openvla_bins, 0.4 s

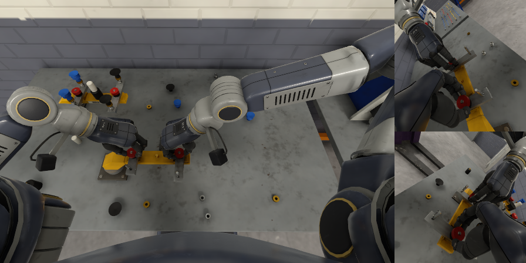R -52 63 494, 1 50 87, -100 7 -3, 20, tips 14 29 124, 24 63 125, 6 65 124, -10 40 62, -21 40 56. L -192 59 495, 0 50 87, -100 7 -4, 20, tips 18 -28 124, 24 -64 125, 5 -63 123, -10 -40 62, -21 -39 56. Base. Head 0 60. Camera 594, 0 -50 -87

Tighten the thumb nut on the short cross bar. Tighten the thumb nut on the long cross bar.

128 129 128 127 176 211 11 129 128 129 128 127 128 128 127 128 128 129 126 128 128 127 127 128 128 128 176 211 7 126 128 128 128 128 128 128 128 128 128 127 125 127 127 126 128 128 128 128 128
